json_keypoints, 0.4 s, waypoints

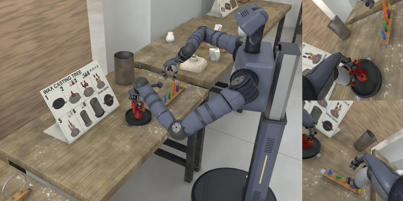R 465 -149 968, 0 0 -100, 95 -32 0, 31, tips 15 24 124, 23 70 126, 6 69 125, -10 40 66, -22 39 60. L 595 62 888, 4 0 -100, -48 88 -2, 12, tips 15 -33 124, 23 -59 125, 6 -61 125, -10 -43 56, -22 -42 51. Base. Camera 160 1525 1887, 20 -82 -54, -97 -24 0
{"right": {"points": [465.8, -149.2, 1088.1, 441.4, -140.7, 968.2, 489.3, -156.8, 968.0], "thumb": [15.0, 24.0, 124.3], "index": [23.5, 69.7, 125.6], "middle": [6.3, 69.4, 125.5], "ring": [-9.8, 40.4, 66.4], "little": [-21.6, 39.3, 60.1]}, "left": {"points": [589.4, 62.3, 1008.2, 586.8, 76.1, 887.9, 602.4, 47.8, 888.7], "thumb": [15.3, -32.7, 124.2], "index": [23.2, -59.2, 124.7], "middle": [6.5, -60.8, 125.1], "ring": [-10.1, -42.9, 55.7], "little": [-21.8, -41.5, 50.6]}, "base": [0.0, 0.0, 0.000]}

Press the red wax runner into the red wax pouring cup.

{"right": {"points": [464.6, -149.3, 1088.4, 440.4, -141.1, 968.5, 488.6, -156.5, 968.4], "thumb": [15.0, 24.6, 123.8], "index": [23.4, 68.7, 125.5], "middle": [6.3, 69.7, 125.1], "ring": [-9.8, 39.6, 66.0], "little": [-21.3, 38.8, 60.0]}, "left": {"points": [588.2, 62.3, 1008.2, 585.1, 77.2, 887.9, 602.1, 46.4, 888.8], "thumb": [15.3, -30.6, 124.1], "index": [23.6, -61.4, 124.7], "middle": [6.6, -63.1, 125.2], "ring": [-9.7, -41.6, 56.8], "little": [-21.3, -41.1, 51.6]}}
